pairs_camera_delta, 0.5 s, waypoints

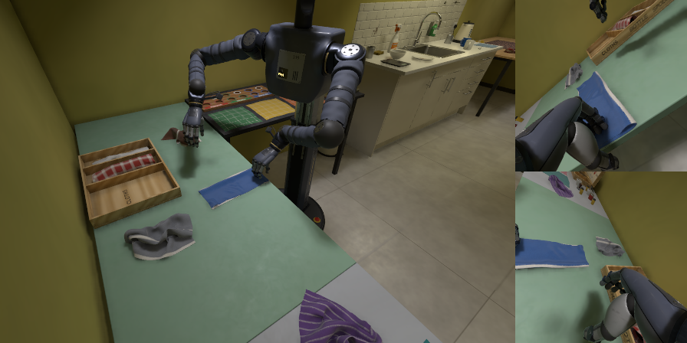R -263 -147 1130, -1 79 61, -12 61 -79, 80, tips 15 -1 124, 21 94 125, 4 94 125, -13 95 121, -27 94 107. L 5 8 1162, -13 83 55, 83 -21 52, 43, tips 15 2 124, 21 -56 125, 4 -55 125, -12 -56 122, -28 -70 109. Base. Camera 732, 2 -79 -61

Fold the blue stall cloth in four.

R: position x=+0 y=+0 z=+0 grip=+1 thumb thumb_x=+0 thumb_y=+0 thumb_z=+0 index index_x=+0 index_y=+0 index_z=+0 ring ring_x=+0 ring_y=+0 ring_z=+0 little little_x=+0 little_y=+2 little_z=+0 | L: position x=+8 y=+1 z=+6 rotation rx=-7.0 ry=-6.7 rz=+8.6 grip=+1 thumb thumb_x=+0 thumb_y=-1 thumb_z=+0 index index_x=+0 index_y=+0 index_z=+0 middle middle_x=+0 middle_y=-1 middle_z=+0 little little_x=+0 little_y=+0 little_z=+0 | base forward=+0 left=+0 turn_left=+0.0
